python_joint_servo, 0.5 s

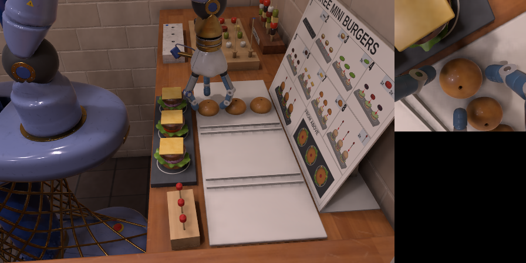R joints -9 19 5 117 -2 45 -24, 443 92 941, 0 0 -100, 77 63 0, 63, tips 0 -39 147, 35 20 147, -34 20 146. Torso joints 530. Base. Camera 494 -612 1435, -9 76 -65, 99 10 -2
arm.servo_j([-0.162, 0.323, 0.085, 2.041, -0.040, 0.781, -0.414])
arm.gripper.move(0.063)
arm.move_thumb(0.000, -0.039, 0.147)
arm.move_index(0.035, 0.020, 0.147)
arm.move_middle(-0.034, 0.020, 0.146)
torso.move(0.530)
base.move(0.000, 0.000, 0.000)

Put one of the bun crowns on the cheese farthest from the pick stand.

arm.servo_j([-0.165, 0.357, 0.083, 2.059, -0.046, 0.727, -0.408])
arm.gripper.move(0.062)
arm.move_thumb(0.000, -0.038, 0.147)
arm.move_index(0.033, 0.019, 0.147)
arm.move_middle(-0.033, 0.019, 0.146)
